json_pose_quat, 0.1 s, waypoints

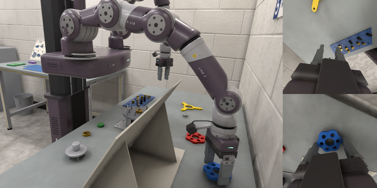R 574 -287 23, 1 0 -100, 39 -92 0, 81. L 288 325 146, -1 0 -100, -70 -72 1, 40. Base. Camera 482 -817 409, -26 91 -31, 96 29 4
{"right": {"position": [0.574, -0.287, 0.023], "rotation": [0.001, 0.980, 0.197, 0.005], "gripper": 0.081}, "left": {"position": [0.288, 0.325, 0.146], "rotation": [0.002, 0.926, -0.377, -0.004], "gripper": 0.040}, "base": [0.000, 0.000, 0.000]}

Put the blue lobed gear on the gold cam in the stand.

{"right": {"position": [0.577, -0.250, 0.039], "rotation": [0.002, 0.980, 0.198, 0.002], "gripper": 0.071}, "left": {"position": [0.288, 0.324, 0.145]}}
